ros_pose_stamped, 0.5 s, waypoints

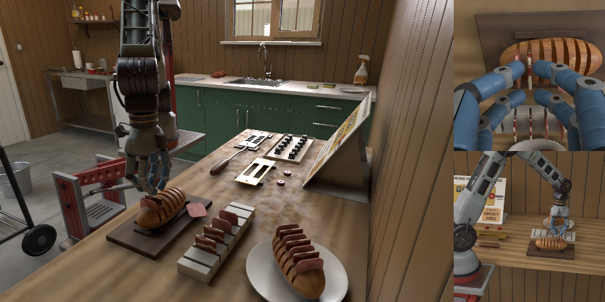R 609 -413 124, 0 0 -100, 0 100 0, 8, tips 18 -12 146, 18 12 146, -18 12 146, -18 -12 146. Camera 1030 -850 446, -42 83 -37, 89 45 1
pose: {position: {x: 0.6093, y: -0.4127, z: 0.1243}, orientation: {x: 0.000, y: 1.000, z: 0.000, w: 0.000}}
gripper: {position: 0.0081}
thumb: {thumb_x: 0.0184, thumb_y: -0.0122, thumb_z: 0.1465}
index: {index_x: 0.0184, index_y: 0.0119, index_z: 0.1462}
middle: {middle_x: -0.0184, middle_y: 0.0120, middle_z: 0.1464}
ring: {ring_x: -0.0184, ring_y: -0.0120, ring_z: 0.1461}

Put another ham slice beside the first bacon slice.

pose: {position: {x: 0.7743, y: -0.3447, z: 0.1146}, orientation: {x: 0.000, y: 1.000, z: 0.000, w: 0.000}}
gripper: {position: 0.0083}
thumb: {thumb_x: 0.0184, thumb_y: -0.0121, thumb_z: 0.1464}
index: {index_x: 0.0184, index_y: 0.0121, index_z: 0.1462}
middle: {middle_x: -0.0184, middle_y: 0.0115, middle_z: 0.1463}
ring: {ring_x: -0.0184, ring_y: -0.0114, ring_z: 0.1460}
